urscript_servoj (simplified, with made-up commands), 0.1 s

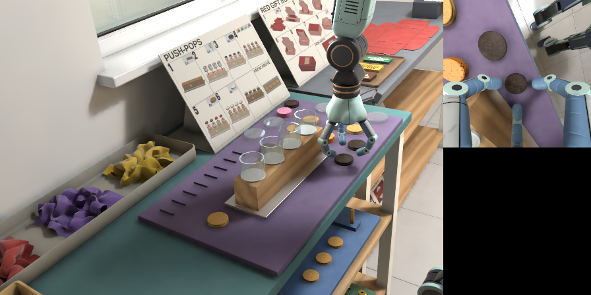R joints -3 27 137 -2 9 -117, 306 18 47, 0 0 -100, -53 85 0, 55, tips 0 -36 137, 31 18 137, -31 18 137. Torso joints 280. Base. Camera -99 985 651, 55 -68 -48, -81 -58 -10
servoj([-0.0532, 0.4648, 2.3945, -0.0427, 0.1499, -2.0393])
rq_move(156)
set_thumb([0.000, -0.036, 0.137])
set_index([0.031, 0.018, 0.137])
set_middle([-0.031, 0.018, 0.137])
set_torso([0.280])
set_base([0.000, 0.000, 0.0000])

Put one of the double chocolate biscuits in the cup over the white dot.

servoj([-0.0551, 0.5352, 2.3835, -0.0756, 0.0909, -2.0053])
rq_move(155)
